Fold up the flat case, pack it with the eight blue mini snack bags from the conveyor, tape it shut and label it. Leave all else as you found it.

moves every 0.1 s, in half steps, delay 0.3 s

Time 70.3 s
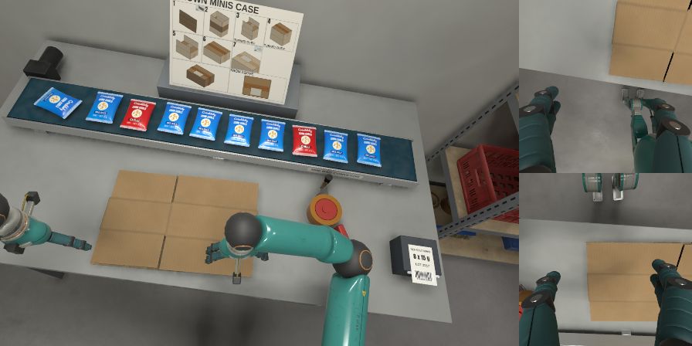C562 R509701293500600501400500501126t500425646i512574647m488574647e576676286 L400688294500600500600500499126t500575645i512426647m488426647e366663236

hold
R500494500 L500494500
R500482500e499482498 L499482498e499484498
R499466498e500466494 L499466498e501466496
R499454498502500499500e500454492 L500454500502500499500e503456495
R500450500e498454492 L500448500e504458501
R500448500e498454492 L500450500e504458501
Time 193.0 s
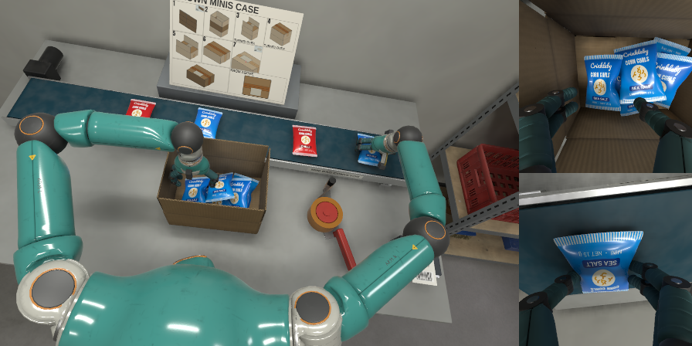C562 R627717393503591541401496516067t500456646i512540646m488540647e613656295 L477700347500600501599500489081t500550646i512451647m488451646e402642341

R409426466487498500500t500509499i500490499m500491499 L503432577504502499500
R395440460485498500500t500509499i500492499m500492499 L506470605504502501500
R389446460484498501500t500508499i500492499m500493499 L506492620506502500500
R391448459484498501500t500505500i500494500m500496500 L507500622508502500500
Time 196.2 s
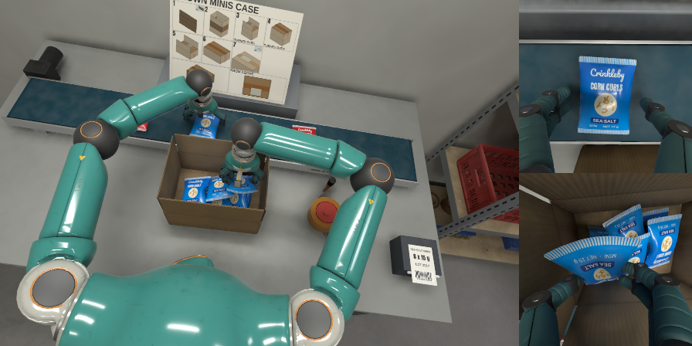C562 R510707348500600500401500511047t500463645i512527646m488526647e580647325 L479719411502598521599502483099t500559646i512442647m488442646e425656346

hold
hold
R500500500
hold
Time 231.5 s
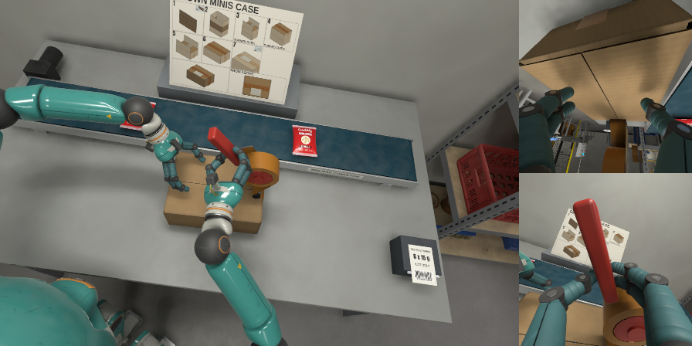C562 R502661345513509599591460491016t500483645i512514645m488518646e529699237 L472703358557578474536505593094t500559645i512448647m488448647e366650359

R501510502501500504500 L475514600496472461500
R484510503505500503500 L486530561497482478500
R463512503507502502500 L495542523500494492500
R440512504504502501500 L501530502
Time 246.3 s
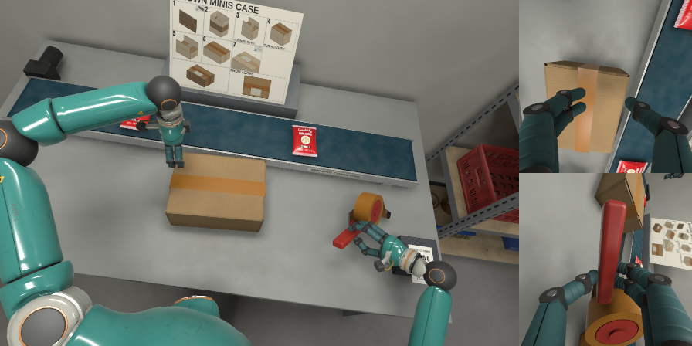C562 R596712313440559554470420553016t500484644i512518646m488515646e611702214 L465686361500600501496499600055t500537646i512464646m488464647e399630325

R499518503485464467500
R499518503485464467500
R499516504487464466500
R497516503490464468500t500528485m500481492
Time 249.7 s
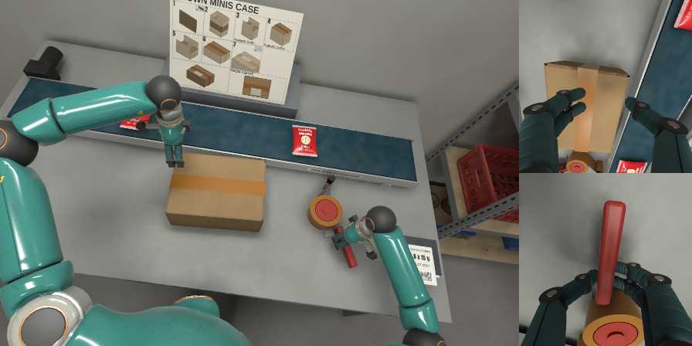C562 R596731313498600505409501460016t500483645i512518646m488514646e616686239 L465686361500600501496499600055t500537645i512464646m488464647e399630325

R500502500501500502500t500521490i500480491m500487495
Rt500506498i500494498m500496499
R500502500501498502500t500499500i500501500m500501500
Rt500498500i500502500m500502500
Rt500498499i500503500m500504500
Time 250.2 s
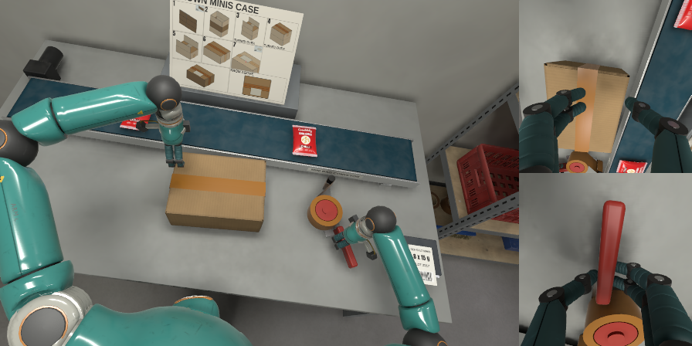C562 R596731313498600505408500460017t500482645i512518646m488514646e616686239 L465686361500600501496499600055t500537645i512464646m488464647e399630325

Rt500497499i500504500m500506500
Rt500489500i500511501m500513501
Ri500508501
Ri500506500
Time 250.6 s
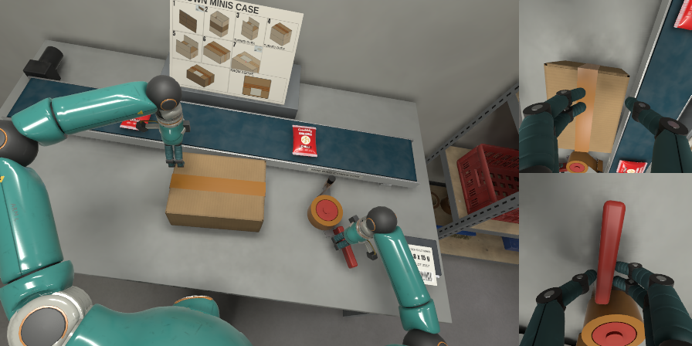C562 R596731313497600506409500459024t500479645i512521646m488518646e616686239 L465686361500600501496499600055t500537646i512464646m488464647e399630325

Rt500498500
Rm500502500
Ri500501500
R500494500
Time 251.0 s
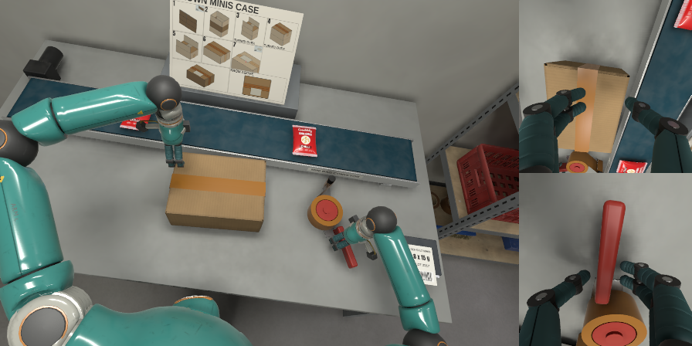C562 R596731313497600506409500459043t500469645i512529646m488529647e616686239 L465686361500600501496499600055t500537646i512464646m488464647e399630325

R502472499
R504446499501502502500
R512420490504512507500e517454488
R524412478508524512500e524446463
R540438460514538523500e524462423
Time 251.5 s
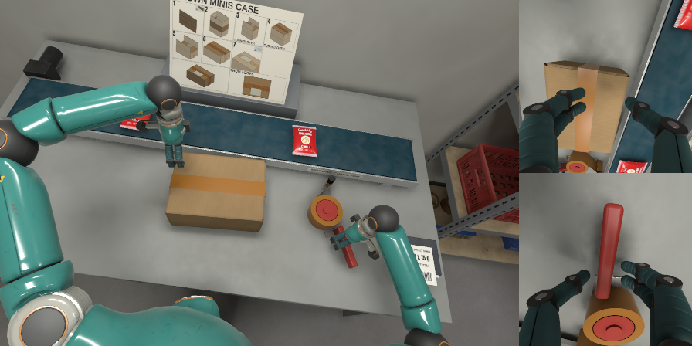C562 R596727313497600506409500459043t500469645i512530646m488530647e616685239 L465686361500600501496499600055t500537645i512464646m488464647e399630325

R550470451518550530500e518484392
R555484447520554531500
R553486448520554531500
R555486447521556533500 L500500500
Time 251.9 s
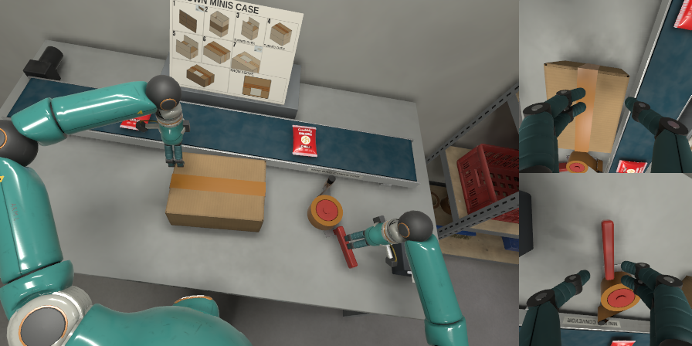C562 R604712306485597518402488485044t500469645i512530646m488530647e621675224 L465686361500600500496500600055t500537646i512464646m488464647e399630325

R558486444523560535500e470560398
R560486439523562535500
R564486436523564535500
R562484437523564535500
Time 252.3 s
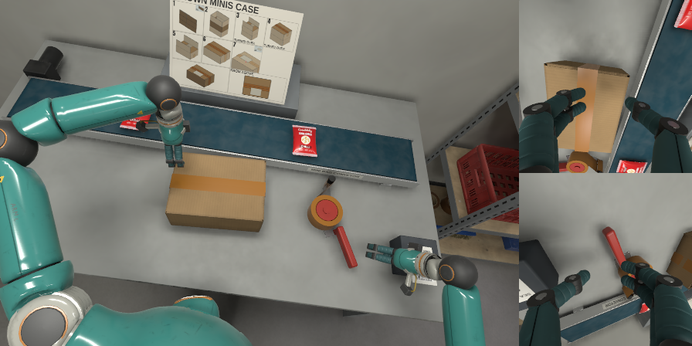C562 R615708295475587543410463521044t500469645i512530646m488530647e618681200 L465686361500600500496500600055t500537645i512464646m488464647e399630325

R560484439523564535500e445548425
R559486442524564536500e445540433
R559486440524564536500
R557486440524562536500
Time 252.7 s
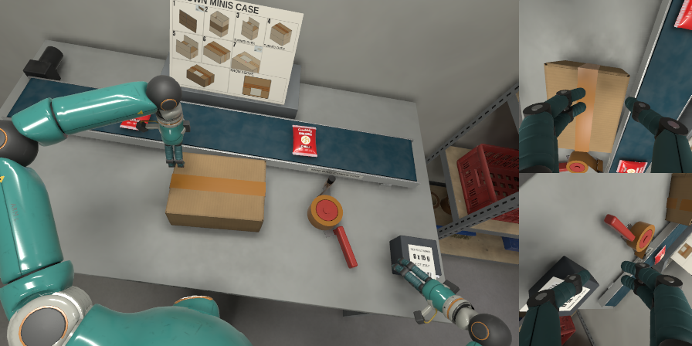C562 R627705283479572566436439547044t500469645i512530646m488530647e610692186 L465686361500600500496500600055t500537646i512464646m488464647e399630325

R554486445523560535500
R546488452520552529500
R533492464515538520500
R521496479508524512500
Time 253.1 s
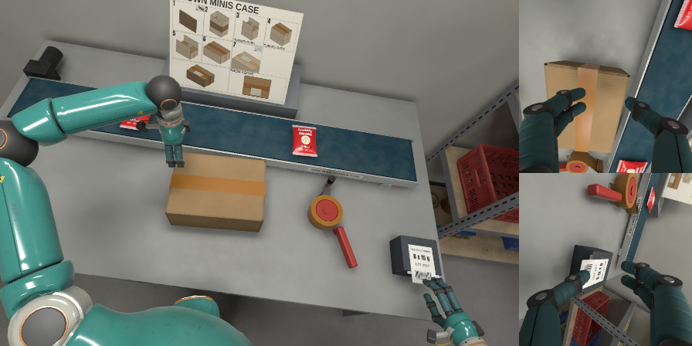C562 R642701269501553585487416552044t500469645i512530646m488530647e595703171 L465686361500600501496499600055t500537645i512464646m488464647e399630325

R510498493504510505500
hold
R500500500500500500500
hold
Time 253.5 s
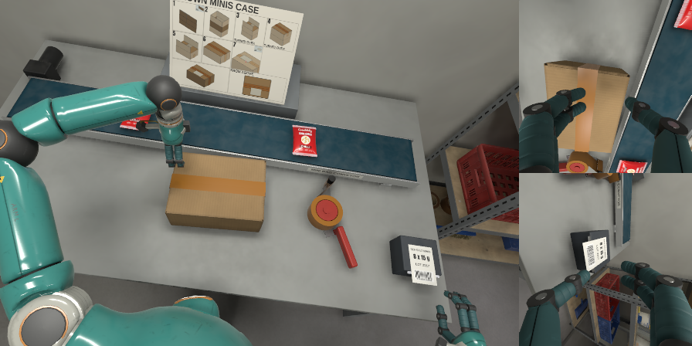C562 R647699264513547587507412546044t500469645i512530646m488530647e590706168 L465686361500600501496499600055t500537646i512464646m488464647e399630325

hold
R500526508512498498500t500504501i500495501m500495500
R505556517524498497500
R509582522534498496500t500504500i500495500m500495500
R509590529540496494500t500504499i500497499m500497499
R506574538534498496500t500511497i500492498m500492498
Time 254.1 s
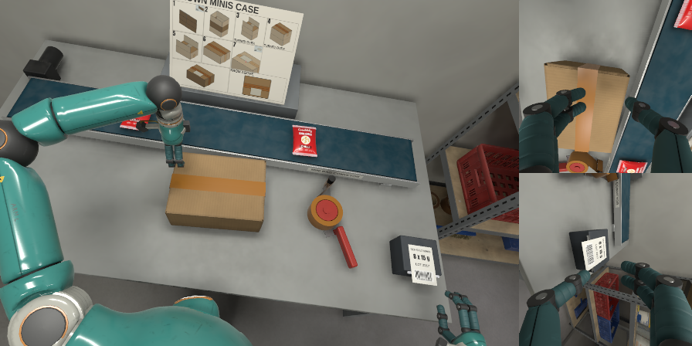C562 R647701264513544589506410544042t500470645i512529647m488529647e588708169 L465686361500600501496499600055t500537646i512464646m488464647e399630325

R506544546524500497500t500503499i500497499m500497499
R506524546514500498500t500508498i500493499m500494499
R506514540510500499500t500496502i500502501m500502501
R503504524
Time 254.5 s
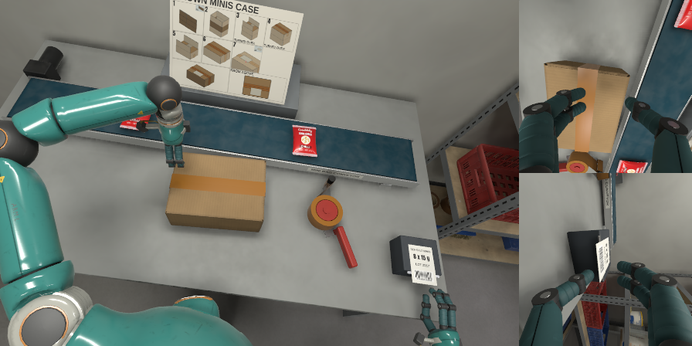C562 R649719272512517598502401517026t500479644i512522646m488522646e576727185 L465686361500600501496499600055t500537645i512464646m488464647e399630325

hold
hold
hold
R497502503t500505500i500496500m500496500
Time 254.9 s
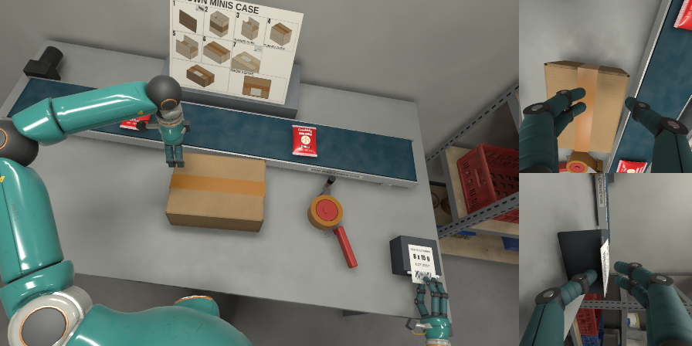C562 R650721279512510599501401510026t500478645i512521646m488521646e576729190 L465686361500600501496499600055t500537645i512464646m488464647e399630325

R496504508t500506500i500495500
Rt500506500i500495500m500495500
Rt500506500i500495500m500496500
Rt500506500i500495500m500496500
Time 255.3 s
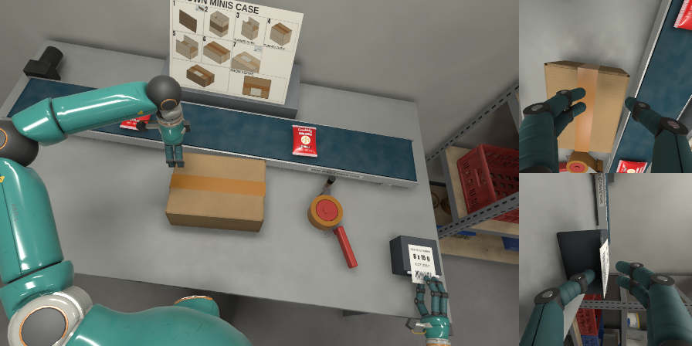C562 R650721280512511599501401511025t500478646i512521647m488521646e576729191 L465686361500600501496499600055t500537646i512464646m488464647e399630325

R499498498t500506500i500495500m500495500
R498486486t500506500i500495500
R495472472t500506500i500495500m500495500
R494450462494500500500t500506500i500495500m500495500
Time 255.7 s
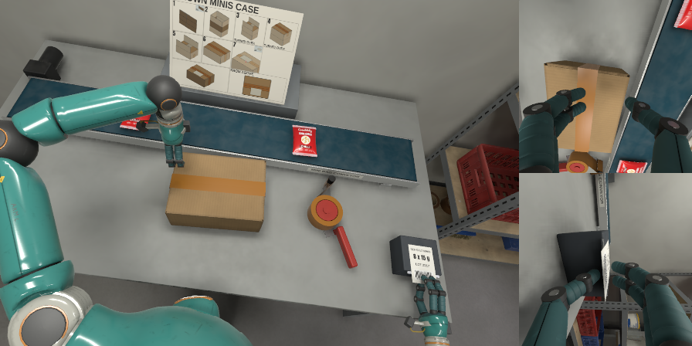C562 R649721280512511599501401511013t500486646i512515647m488516646e576729191 L465686361500600501496499600055t500537646i512464646m488464647e399630325

R488436462490496501500t500505500i500495500m500495500
R462434485489488499500i500495500m500495500
R431442515491478499500i500495500m500495500
R409454543492470496500t500501499i500499499m500499500
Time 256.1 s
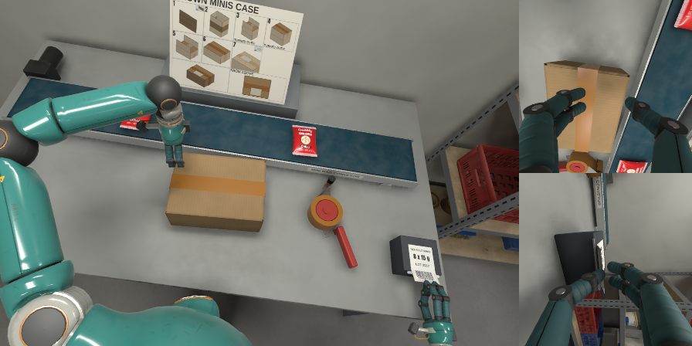C562 R649715275512513598501401513001t500492646i512510647m488511646e576727185 L465686361500600500496500600055t500537646i512464646m488464647e399630325

R400464561494466495500t500504498i500497499m500498499
R397468566497464497500t500506497i500495498m500497498
R397470566497464497500t500510495i500491497m500493497
R395470567496464495500i500492496m500493497
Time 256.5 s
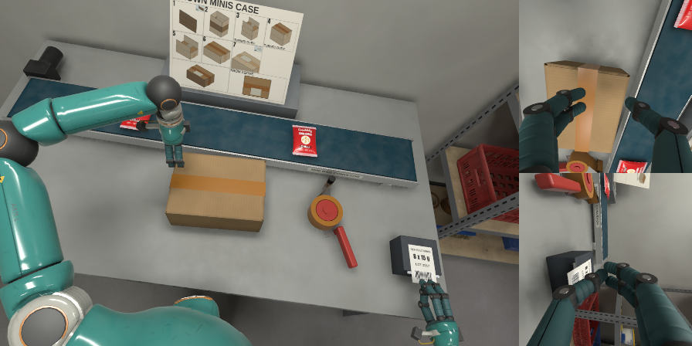C562 R632702279495520598496402520000t500495646i512506647m488507647e582721180 L465686361500600501496499600055t500537646i512464646m488464647e399630325

R397470566494464495500e541492550
R395472567495464497500i500494497m500495498
R397474566495464497500i500494497m500494498
R395476567496464495500
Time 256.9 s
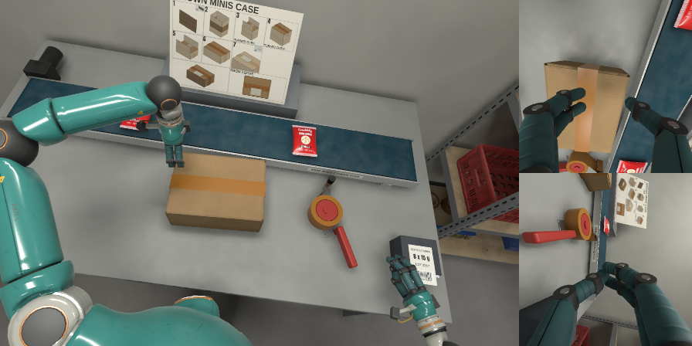C562 R609696293470524592488403521000t500497644i512504646m488505646e590719188 L465686361500600501496499600055t500537646i512464646m488464647e399630325

R395476567496464495500
R394478569495464497500m500495497
R394482569495464497500
R394484569494466495500
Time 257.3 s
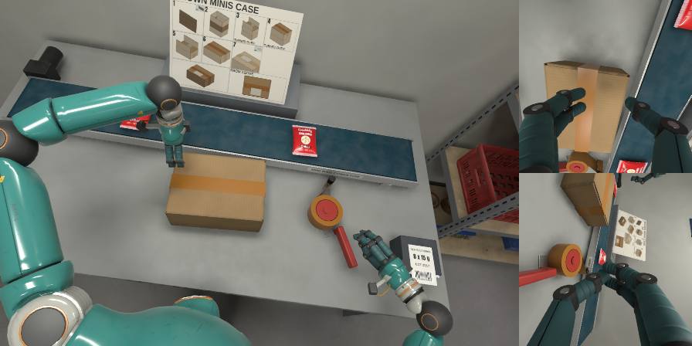C562 R588691306450528582480404521000t500497644i512504646m488504646e597716199 L465686361500600501496499600055t500537646i512464646m488464647e399630325

R392484570496464495500
R394488571496464495500e488480629
R393490572495464497500
R391490572495466497500
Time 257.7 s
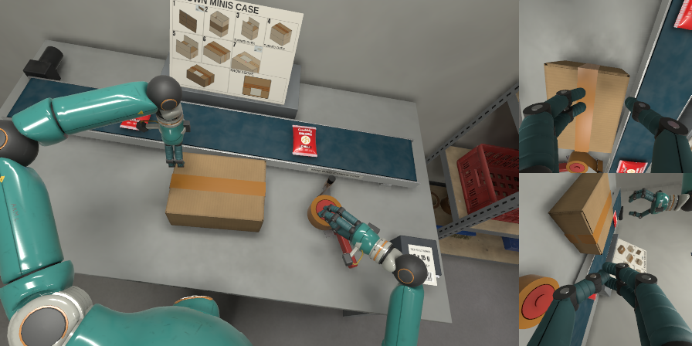C562 R561686323429533562471406518000t500497644i512504646m488504645e605710229 L465686361500600501496499600055t500537645i512464646m488464647e399630325

R391492572494466495500
R391492572496464495500
R392492570496466495500t500508496
R394494569494468495500
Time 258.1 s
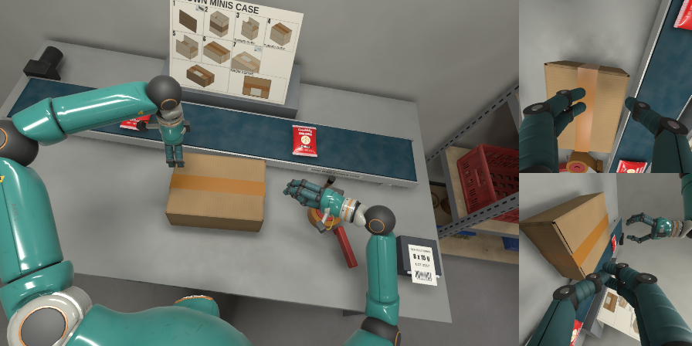C562 R537684338416537540465407512000t500497644i512504646m488504645e597704258 L465686361500600501496499600055t500537646i512464646m488464647e399629325

R401494565497468497500
R423494549497476497500i500493497
R448496533497486497500
R474498519499494498500
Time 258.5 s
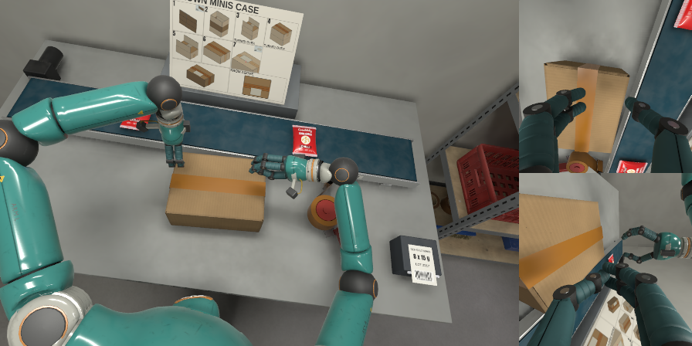C562 R517683351411541518460409507000t500497644i512504646m488504645e584696277 L465686361500600501496499600055t500537645i512464646m488464647e399629325

R494500506
hold
hold
R500500500
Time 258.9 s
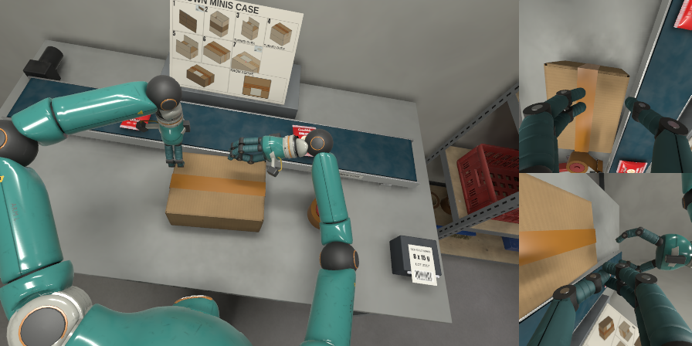C562 R504682359410543505457410503000t500497644i512504646m488505645e572687289 L465686361500600501496499600055t500537645i512464646m488464647e399629325

hold
R512502492500502500500t500506497i500496498m500497499
R533504477500510500500t500495499i500505499m500505500
R559506460500520500500t500483501i500515501m500515501
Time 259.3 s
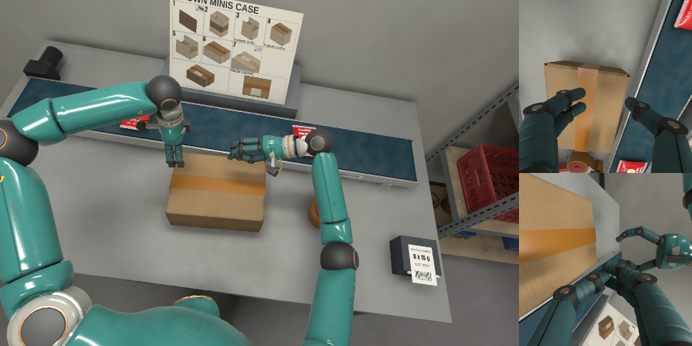C562 R504682358410543506457410503000t500497644i512504646m488505645e572688289 L465686361500600501496499600055t500537645i512464646m488464647e399629325

R583510444500526500500t500479501i500518501m500517501
R597512434498530501500m500514501
R602512430498532501500
R601512428498532501500
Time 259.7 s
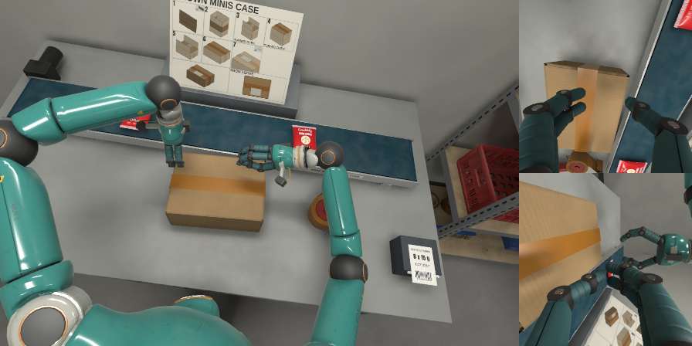C562 R513683353411543515458410507007t500488645i512512646m488512646e580693282 L465686361500600500496500600055t500537646i512464646m488464647e399630325

R601512428497532499500
R602512430499532498500
R600512431500532500500
R600514431498532501500
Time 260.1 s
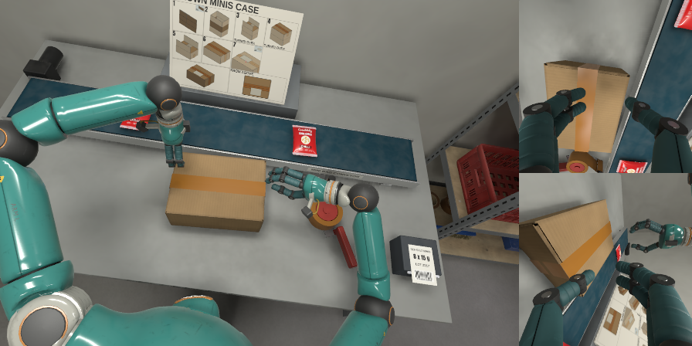C562 R536686338417543536461410518030t500476645i512523647m488523646e597702260 L465686361500600500496500600055t500537646i512464646m488464647e399629325

R600514433498532501500
R600512433497534499500
R600512431499534498500e498510387
R600512431500532500500
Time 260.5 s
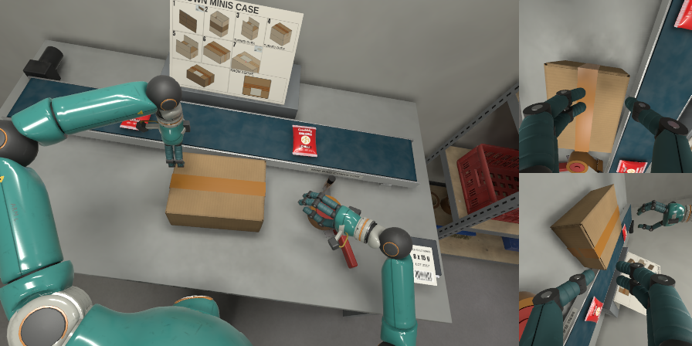C562 R558689323429544556466410528030t500476645i512523647m488523646e607705233 L465686361500600501496499600055t500537645i512464646m488464647e399630325

R600514433498532501500
R599512433497532499500
R600514433497534499500
R599514433500534500500
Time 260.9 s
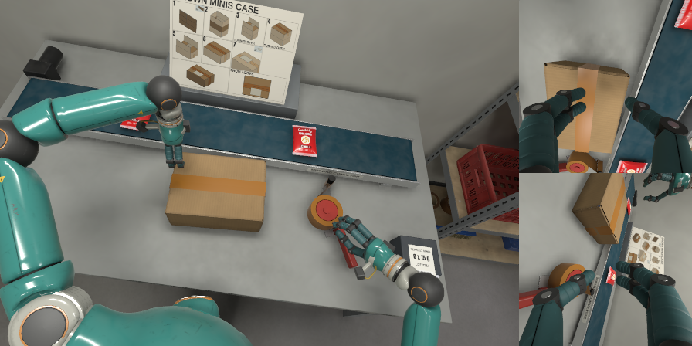C562 R581691308446544571474410536030t500476645i512523647m488523646e607707207 L465686361500600500496500600055t500537646i512464646m488464647e399630325

R600514433500534500500
R601514435499534498500
R601512435497534499500
R600512433498534501500
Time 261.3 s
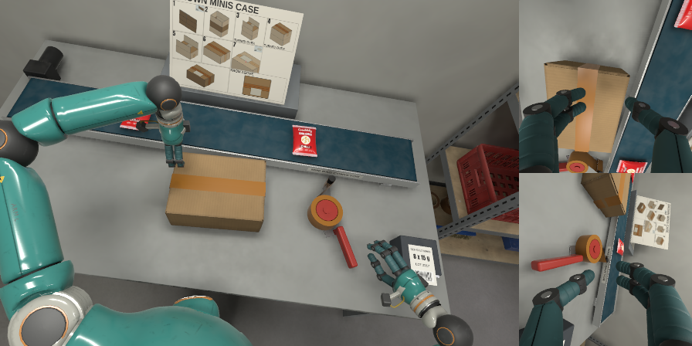C562 R606694291468545583485411543030t500476645i512523647m488523646e599708185 L465686361500600501496500600055t500537646i512464646m488464647e399630325

R599512433499534498500
R597514436499534498500
R596512438497532499500
R580510448498528501500e488500489
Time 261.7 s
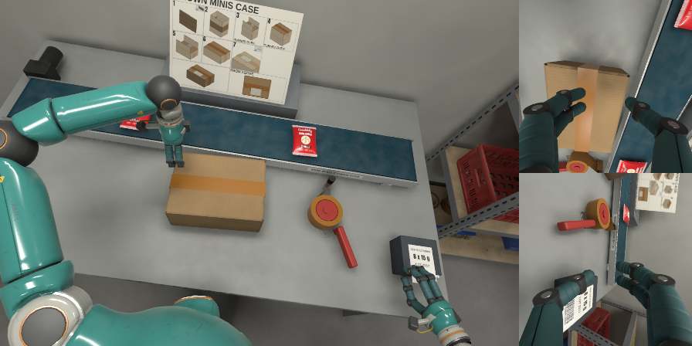C562 R628697277491546588496411546030t500476645i512523647m488523646e593708175 L465686361500600501496499600055t500537645i512464646m488464647e399630325

R557508461500520500500
R535506477499512498500
hold
R502500499500502500500
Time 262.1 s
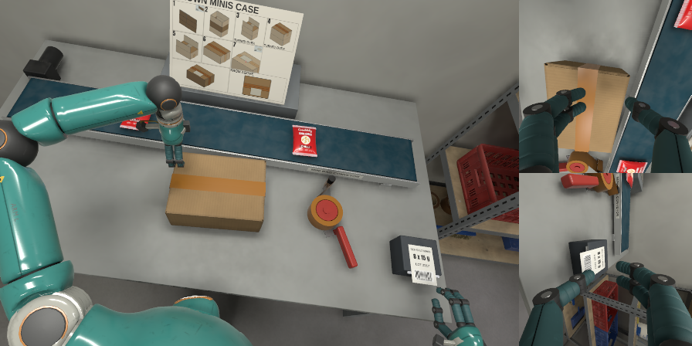C562 R644699266507547588504412546030t500476645i512523647m488523646e591708172 L465686361500600501496499600055t500537645i512464646m488464647e399630325

hold
R500500500
R501514504506500498500
R502538512516500497500
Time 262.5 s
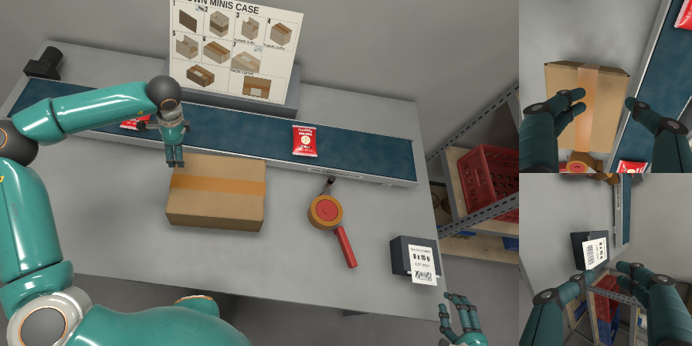C562 R648699264511547588506412547030t500476645i512523647m488523646e590708171 L465686361500600500496500600055t500537645i512464646m488464647e399629325

R503566518529500497500
R505588523541500496500
R506586534539502496500
R507560542530502497500
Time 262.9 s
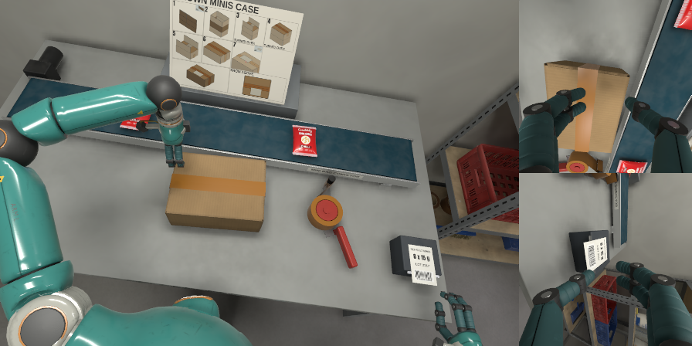C562 R648705266511539591504408539030t500476645i512523647m488523646e587712173 L465686361500600501496499600055t500537645i512464646m488464647e399629325

R506532544518500497500
R506518544512500498500
R504510532
R500504515502502499500
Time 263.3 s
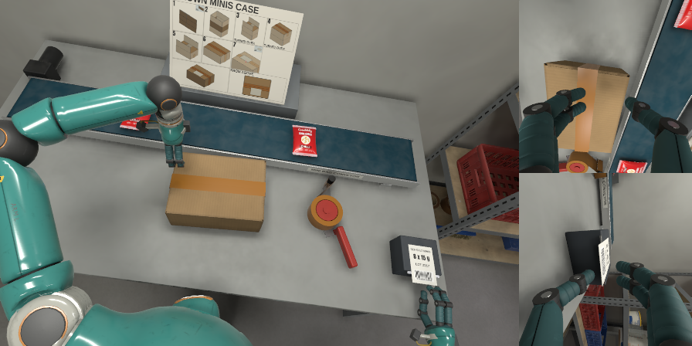C562 R649720273512515598502401515030t500476645i512523647m488523646e575727186 L465686361500600501496499600055t500537646i512464646m488464647e399629325

hold
R500498500
hold
hold
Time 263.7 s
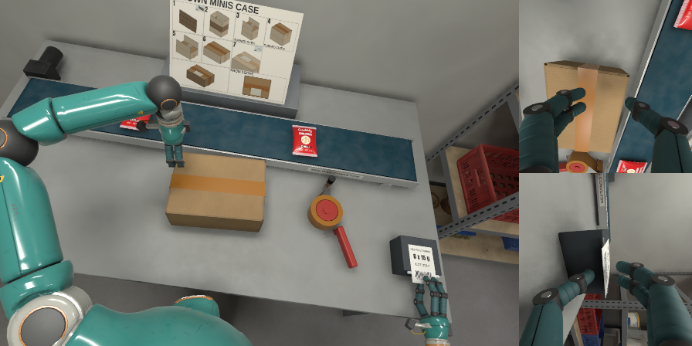C562 R650721279513511599501401510030t500476645i512523647m488523646e575730192 L465686361500600501496499600055t500537646i512464646m488464647e399629325

R500502500t500503500i500495500m500496500
R498502501t500504500m500495500
Rt500504500i500495500
Rt500504500i500495500m500495500
Rt500504500i500495500m500495500
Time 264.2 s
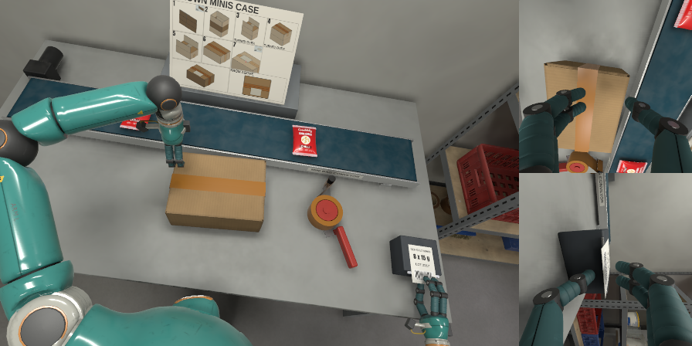C562 R650721279513511599501401511027t500477645i512521647m488521646e575730192 L465686361500600501496499600055t500537645i512464646m488464647e399629325

Rt500504500i500495500m500495500
Rt500504500i500494500m500495500
Rt500504500i500494500m500495500
Rt500504500i500494500m500495500
